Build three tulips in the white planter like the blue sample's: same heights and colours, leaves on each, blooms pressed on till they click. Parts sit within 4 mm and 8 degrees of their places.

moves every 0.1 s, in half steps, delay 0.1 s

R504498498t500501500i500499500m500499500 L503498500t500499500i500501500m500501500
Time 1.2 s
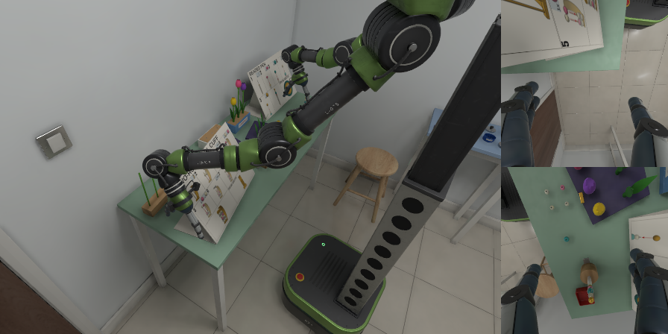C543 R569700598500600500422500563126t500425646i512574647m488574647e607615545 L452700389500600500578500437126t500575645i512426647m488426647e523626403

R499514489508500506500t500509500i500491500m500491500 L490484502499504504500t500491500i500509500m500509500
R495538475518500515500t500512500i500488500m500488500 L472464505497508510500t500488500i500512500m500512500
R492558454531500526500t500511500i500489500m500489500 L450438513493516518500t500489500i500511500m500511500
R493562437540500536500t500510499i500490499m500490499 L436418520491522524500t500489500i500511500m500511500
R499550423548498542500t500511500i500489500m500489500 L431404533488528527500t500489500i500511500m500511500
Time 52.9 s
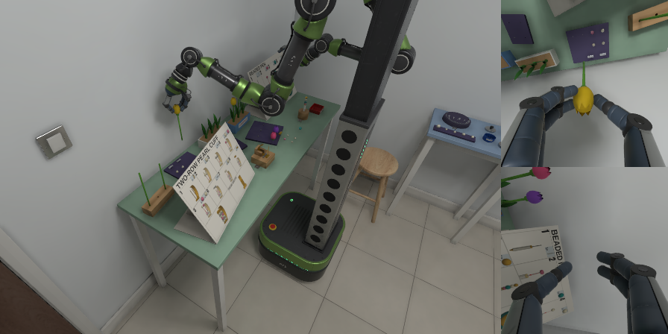C543 R546651619416518552485402509036t500473645i512526647m488526647e665622549 L429667515486597518419499441021t500520645i512482646m488481646e528643493

L551490582500570500500
L552492583501570501500
L556494588501570501500
L562496593501570501500
L566498598500568500500
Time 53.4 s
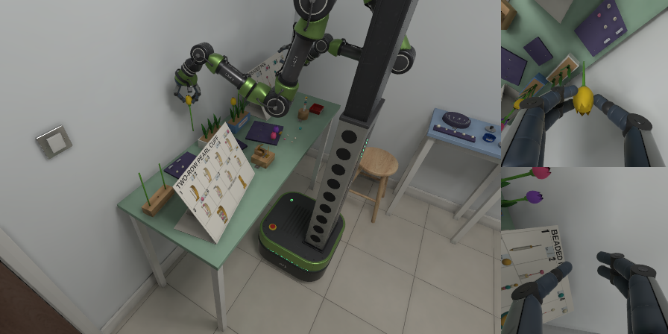C543 R546651619416518552485402509036t500473645i512526647m488526647e665622549 L439665533495597522401499486021t500520645i512482646m488481646e533644494

L563502589500558500500
L555504575500544500500
L536504549501526501500
hold
L507500507
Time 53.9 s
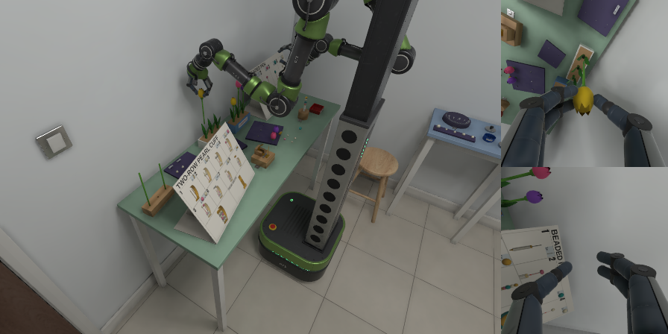C543 R546651619416518551485402509036t500473645i512526647m488526647e665622549 L449666547501598522401498515021t500520645i512482646m488481646e536645495

L503498500501502499500
hold
hold
hold
L500514497
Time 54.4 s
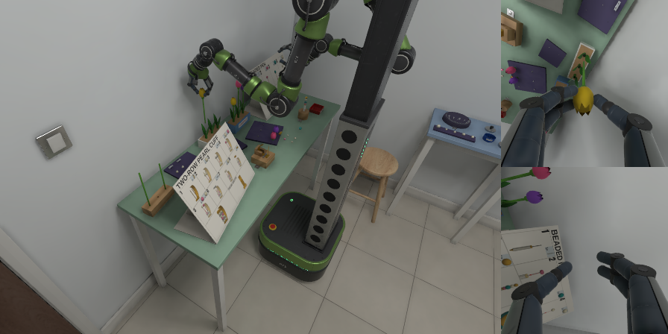C543 R546651619416518551485402509036t500473645i512526647m488526647e665622549 L449666547502597522401499516021t500520645i512482646m488481646e536645495

L500532497
L500550494
L502556496
L502558496
L501554499
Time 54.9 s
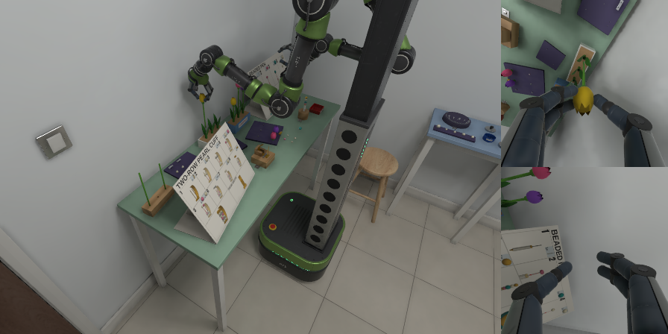C543 R546651619416518551485402509036t500473645i512526647m488526647e665622549 L449675546502597522401499516021t500520645i512482646m488481646e539645493

L501546499
L501536499
L501522499
hold
hold
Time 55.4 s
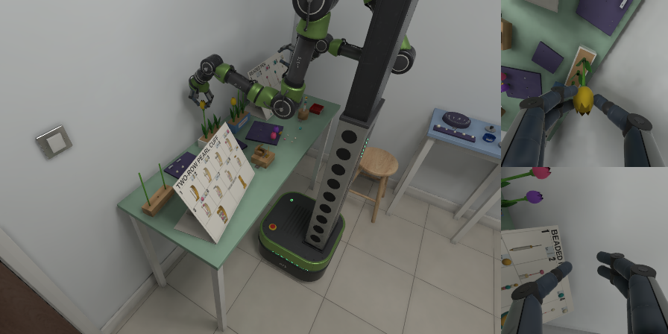C543 R546651619416518551485402509036t500473645i512526647m488526647e665622549 L449682546502597522401499516021t500520645i512482646m488481646e540645492

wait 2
L503500500
L503504500500500503500i500508498m500512496
L503508500
L501512499
L501512499
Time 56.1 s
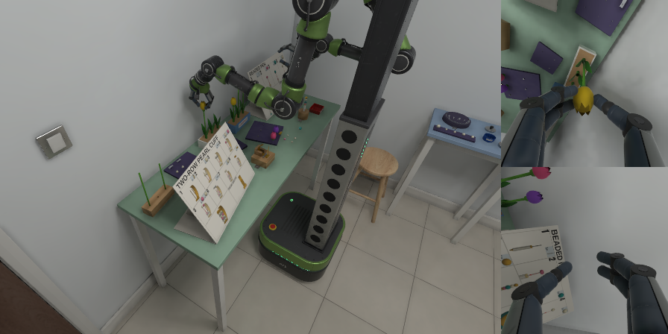C543 R546651619416518551485402509036t500473645i512526647m488526647e665622549 L449683546501597522401498516021t500520645i512482646m488481646e541645492

L501512499
L501512499
L501514499
L501514501
L501514501
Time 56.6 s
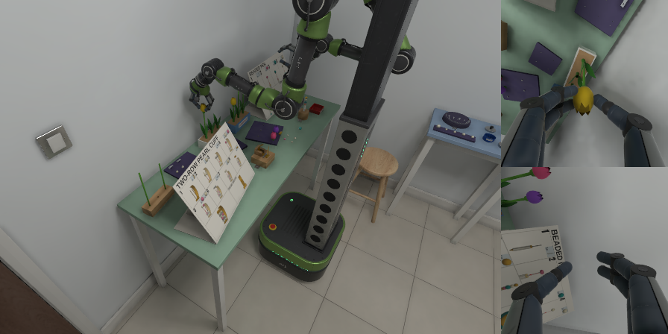C543 R546651619416518551485402509036t500473645i512526647m488526647e665622549 L449686546501597522401497516021t500520645i512482646m488481646e541645492

L501512501
L501512499
L501512499
L501514499
L501514499
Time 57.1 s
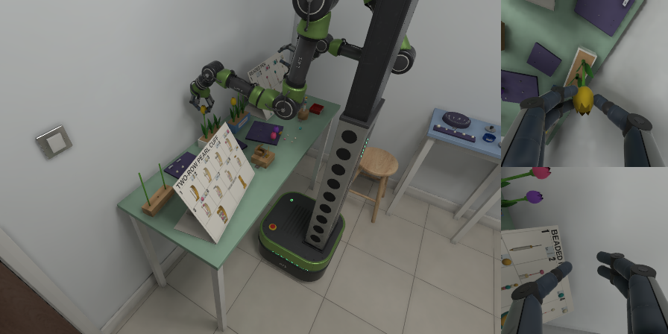C543 R546651619416518551485402509036t500473645i512526647m488526647e665622549 L449689546501597522401498516021t500520645i512482646m488481646e542645492

L501514499
L501514499
L503514500
L503514500
L501512501
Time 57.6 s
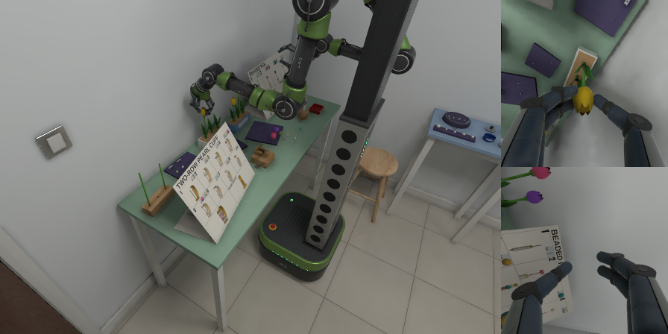C543 R546651619416518551485402509036t500473645i512526647m488526647e665622549 L449692546501597522401498516021t500520645i512482646m488481646e542645492

L500512500
L500512500
L501514499
L501514499
L501514499
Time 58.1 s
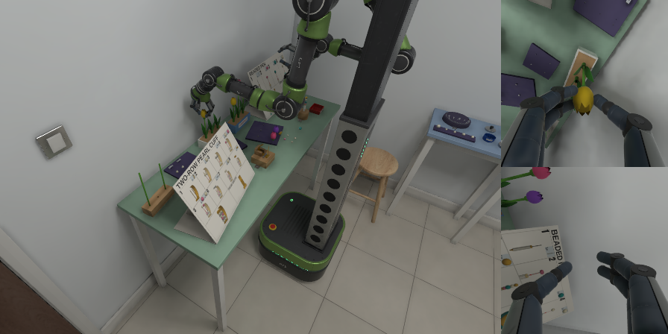C543 R546651619416518551485402509036t500473645i512526647m488526647e665622549 L449695546501597522401498516021t500520645i512482646m488481646e542645491

L501512499
L501512499
L501512499
L501514499
L501514499
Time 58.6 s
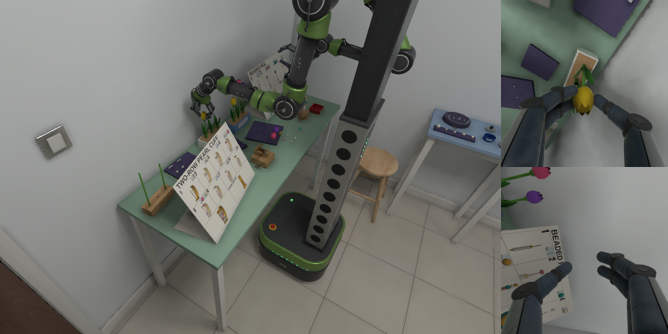C543 R546651619416518551485402509036t500473645i512526647m488526647e665622549 L449697546501597522401498516021t500520645i512482646m488481646e542645491

L501510501
L501506501
hold
L501500499
hold
hold
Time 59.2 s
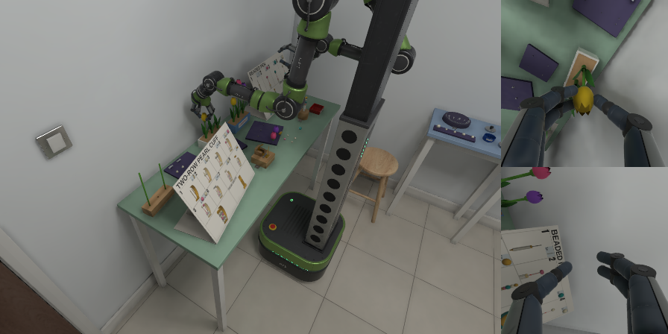C543 R546651619416518551485402509036t500473645i512526647m488526647e665622549 L449699546501597522401497516021t500520645i512482646m488481646e542645491

hold
Lt500490497i500506498m500508497
Lt500497499i500502499m500503499
Lt500501500i500499500m500499500
Lt500502500i500498500m500498500
Lt500503500i500497500m500497500
Lt500504500i500496500m500496500
Lt500510500i500489500m500490500
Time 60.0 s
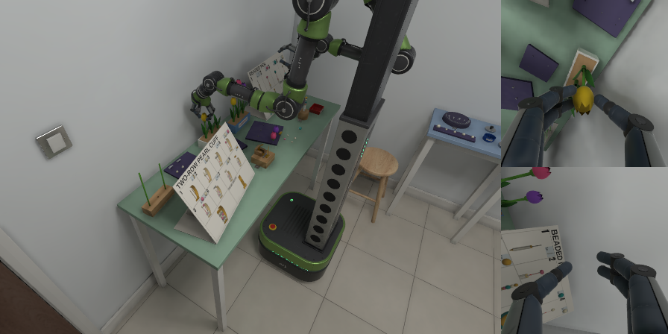C543 R546651619416518551485402509036t500473645i512526647m488526647e665622549 L449699546501597522401497516027t500523645i512479646m488478646e542645491

Lm500492500
Lt500506500
hold
L500496500
L501476499
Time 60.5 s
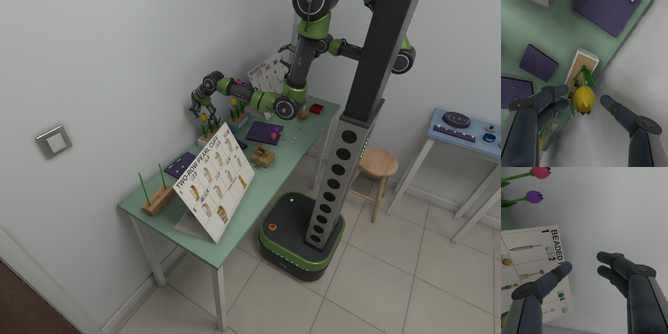C543 R546651619416518551485402509036t500473645i512526647m488526647e665622549 L449699546501597522401497516045t500532645i512469646m488470646e542645491

L506452500
L529438511
L559440521
L591462535501500499500
L615484542501498499500
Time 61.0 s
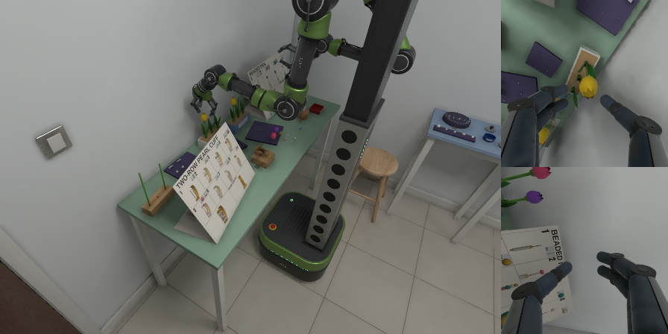C543 R546651619416518552485402509036t500473645i512526647m488526647e665622549 L454690548501597522401497516045t500532645i512469646m488470646e546646490

L628510547503498497500
L629526545
L628540544504498499500
L625548541
L625556538506500497500
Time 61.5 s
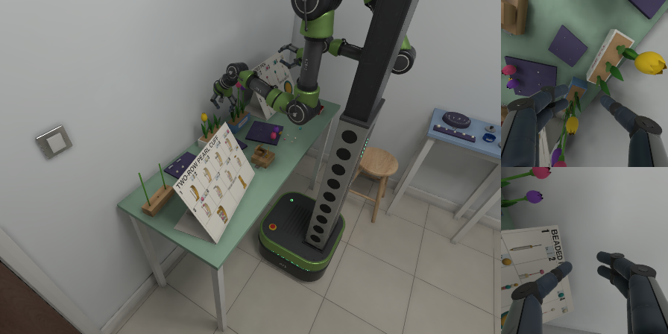C543 R546651619416518552485402509036t500473645i512526647m488526647e665622549 L479693558501597524401497514045t500532645i512469646m488470646e557645480

L624558537
L622562535504500496500
L622562535504500496500
L621564534506500497500
L622564532506502497500
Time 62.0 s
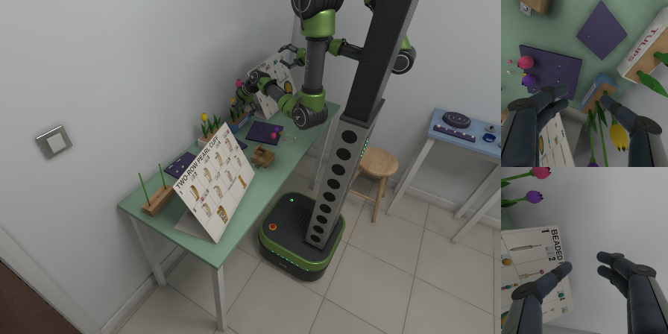C543 R546651619416518552485402509036t500473645i512526647m488526647e665622549 L504705565502596526401499514045t500532645i512469646m488470646e558644471

L624564531506502497500
L624562531
L625560530504502496500
L622556530
L608546526503502497500
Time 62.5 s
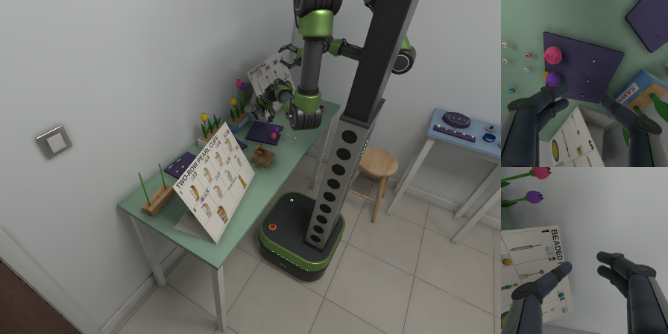C543 R546651619416518552485402509036t500473645i512526647m488526647e665622549 L529718572503596529401499515045t500532645i512469646m488470646e552644470

L589534520503502497500
L556520513
hold
hold
L501500499
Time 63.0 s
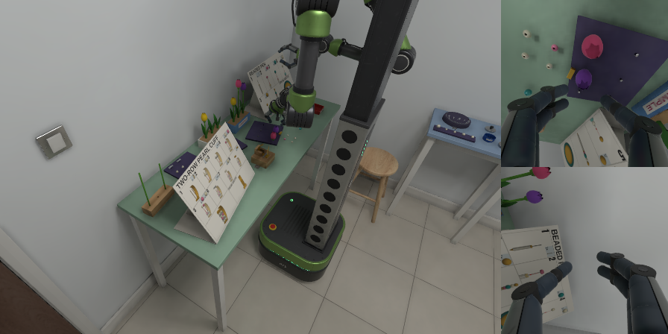C543 R546651619416518551485402509036t500473645i512526647m488526647e665622549 L543723575504595531401500516045t500532645i512469646m488470646e549645473

hold
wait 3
L499502499
hold
hold
hold
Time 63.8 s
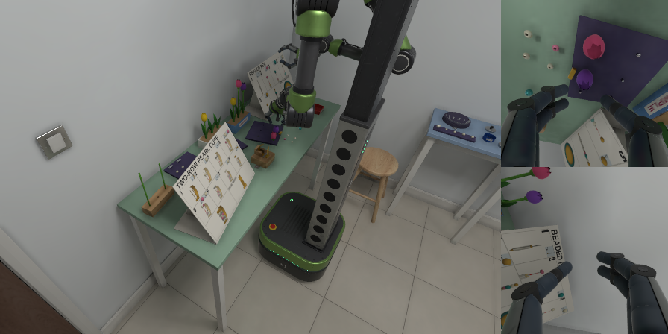C543 R546651619416518551485402509036t500473645i512526647m488526647e665622549 L543724575505595531401500516045t500532645i512469646m488470646e549645473

L499522496
L497544494
L497562494
L499562496
L500546497
hold
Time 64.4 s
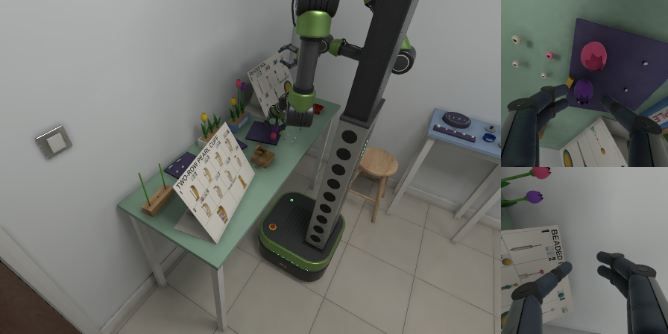C543 R546651619416518552485402509036t500473645i512526647m488526647e665622549 L542733574505595530401500516045t500532645i512469646m488470646e550645476

hold
hold
hold
Lt500496500i500504500m500504500
L500500500t500488500i500512500m500511500
Lt500492500i500508500m500508500
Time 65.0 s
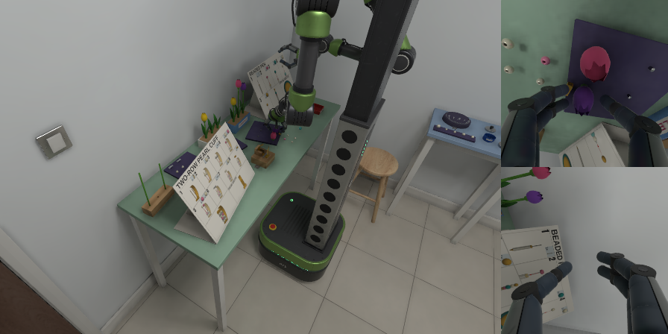C543 R546651619416518551485402509036t500473645i512526647m488526647e665622549 L542735574505595531401500516038t500528645i512472646m488473646e550645476

Lt500497500i500503500m500502500
Lt500498500i500502500m500502500
Lm500501500
Lt500494498i500504499m500504499
Lt500499500i500501500m500500501
Lt500497499i500502499m500502499
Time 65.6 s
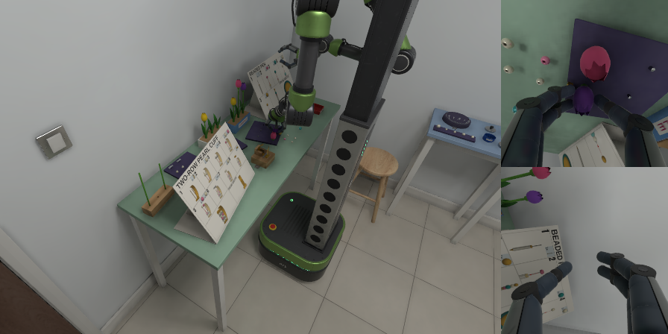C543 R546651619416518551485402509036t500473645i512526647m488526647e665622549 L542735574505595531401500516025t500521645i512479646m488478646e550645476

Lt500495499i500505499m500505499
Lt500493498m500506498
Li500505499
Lt500493498i500505499m500505499
hold
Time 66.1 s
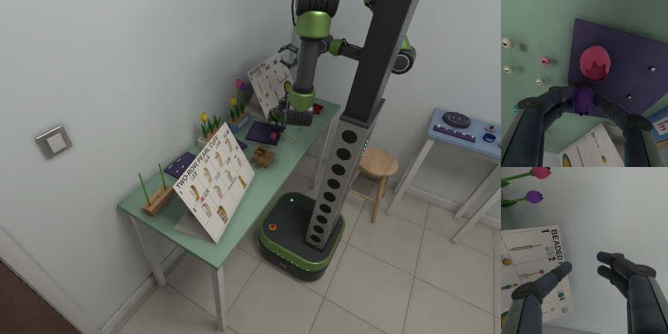C543 R546651619416518551485402509036t500473645i512526647m488526647e665622549 L542735574505595531401500516023t500520645i512480646m488479646e550645476

hold
L490474496t500487495i500511496m500511496
L476448490t500477490i500519493m500519493
L445424478500498500500t500473486i500523490m500523491
L417416466500496500500
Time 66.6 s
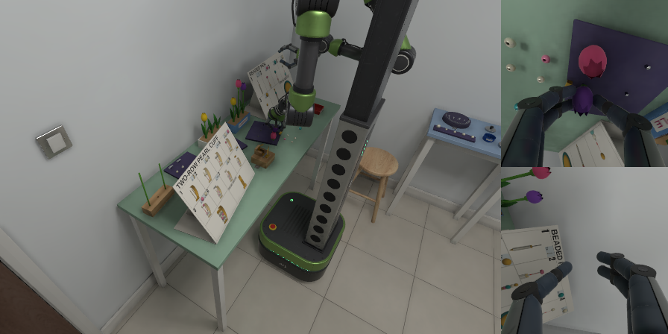C543 R546651619416518551485402509036t500473645i512526647m488526647e665622549 L540730573505595531401500516021t500518644i512480646m488480646e550645473

L396416455500494500500i500523491
L387416451500490500500m500523491
L384420448499484501500
L382422446500478503500
L384424442500472503500
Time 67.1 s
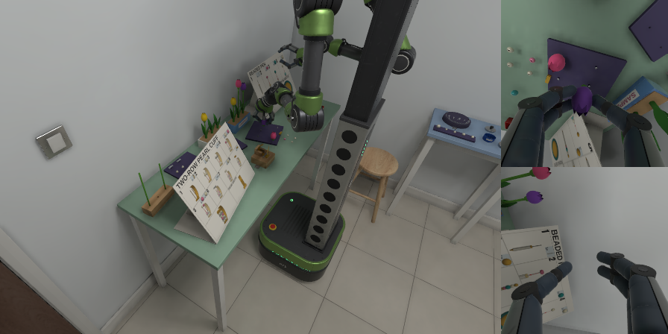C543 R546651619416518551485402509036t500473645i512526647m488526647e665622549 L519714564504595531400501510020t500517644i512480646m488480646e558643464

L382426441500468503500
L383428438499466501500
L383430435499466501500
L384432431500466500500
L386434427499466501500
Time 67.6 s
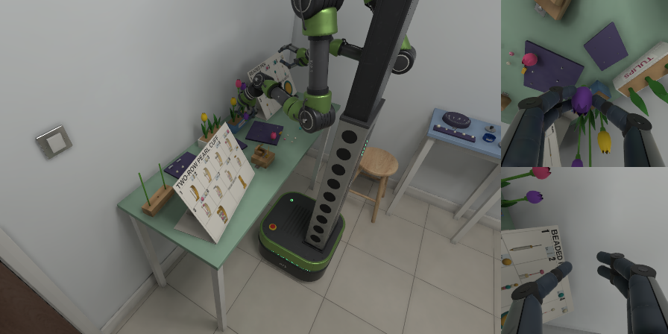C543 R546651619416518551485402509036t500473645i512526647m488526647e665622549 L496699552497595531401500488020t500517644i512481646m488480646e565643468

L386438424499466501500
L387440420499468501500
L389446413499470501500
L390450408499470501500
L393456403499472501500
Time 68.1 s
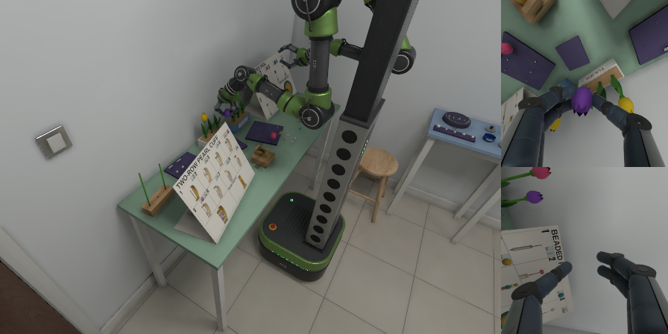C543 R546651619416518551485402509036t500473645i512526647m488526647e665622549 L473687536490595530406501467020t500517644i512481646m488480646e565644478

L395460399499476501500
L398466393499478501500t500475488i500523490
L401472387499480501500
L405478383500482500500
L408484381499486501500
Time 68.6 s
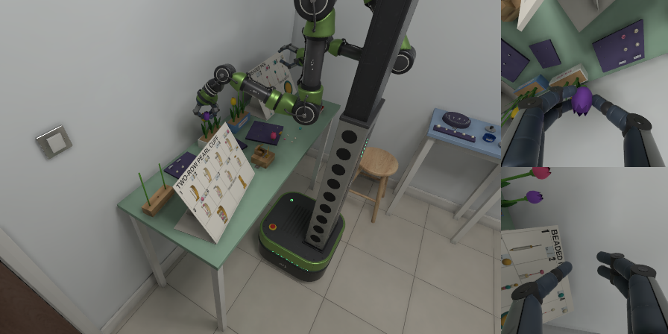C543 R546651619416518551485402509036t500473645i512526647m488526647e665622549 L452679515485595528412500452020t500517644i512481646m488480646e555646486

L411490378499488501500
L414494375499488501500
L418500374499488501500
L419504372499490501500
L422510372499490501500
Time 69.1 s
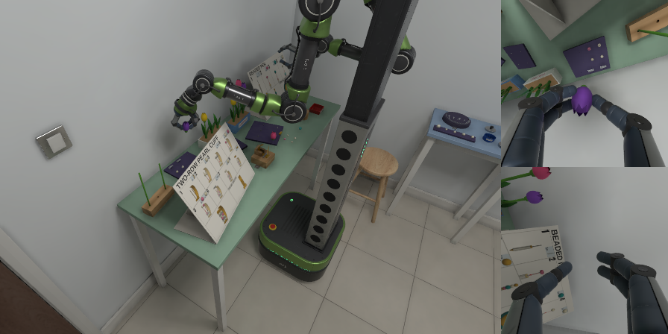C543 R546651619416518551485402509036t500473645i512526647m488526647e665622549 L434678491483595526416500445020t500517644i512481646m488479646e540645487

L424514371499492501500
L425520372
L431526378
L446534403
L463538433
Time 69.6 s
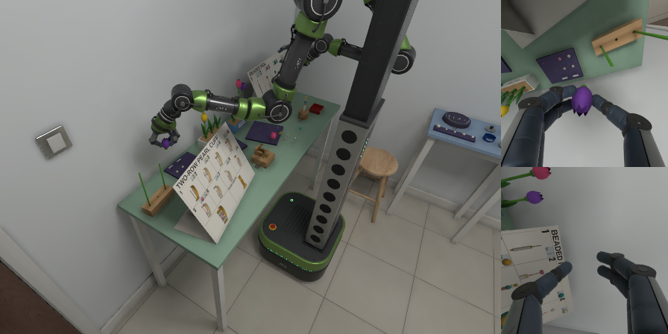C543 R546651619416518551485402509036t500473645i512526647m488526647e665622549 L418682465482595526419500442020t500517644i512481646m488479646e525642480

L482530464
hold
hold
hold
hold
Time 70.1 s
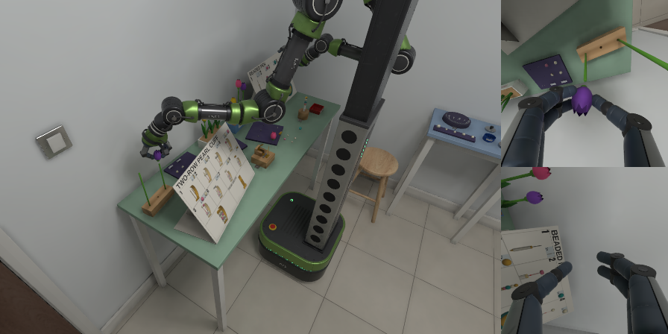C543 R546651619416518551485402509036t500473645i512526647m488526647e665622549 L415687459482595525419500442020t500517644i512481646m488479646e522641479

hold
hold
hold
L504496502t500476489i500524490
hold
hold
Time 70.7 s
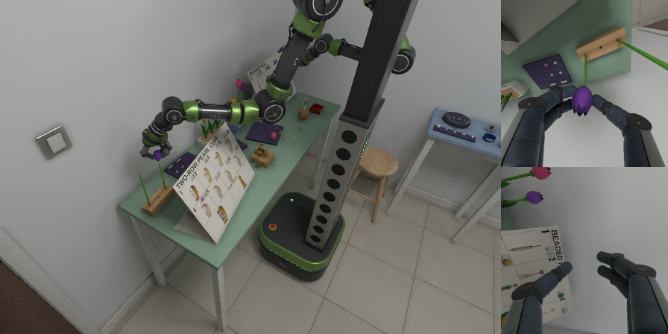C543 R546651619416518552485402509036t500473645i512526647m488526647e665622549 L415687459481595525419500442020t500517644i512481646m488480646e522641479

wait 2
L501500499500500497500
L502502496499500496500
L502504493499500493500
L503506492499500493500
L503508492
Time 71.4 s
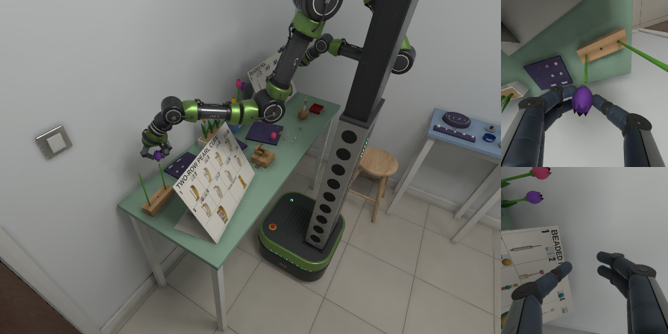C543 R546651619416518552485402509036t500473645i512526647m488526647e665622549 L415687458484596525419501442020t500518644i512481646m488480646e521641478

L503510494499500496500
L503510497
L501510499
L501510501
L500510506
